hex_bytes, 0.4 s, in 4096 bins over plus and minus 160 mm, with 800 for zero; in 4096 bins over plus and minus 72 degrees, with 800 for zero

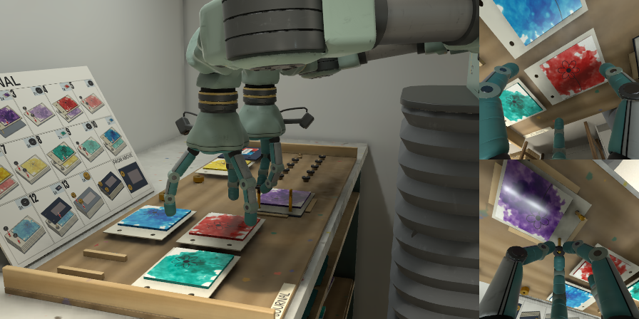R 36 264 916, 0 100 0, -32 0 -95, 14, tips 0 -16 146, 13 8 146, -13 8 146. L -34 257 772, -1 100 -1, 31 2 95, 131, tips 0 73 147, 64 -36 147, -63 -37 147. Base. Camera 325, 0 23 97, 100 0 0

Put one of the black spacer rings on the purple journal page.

80A805839800800800FFF8008008007FD7EC7F380C8047F580080080080080080014C800800800800800800800800800800800800
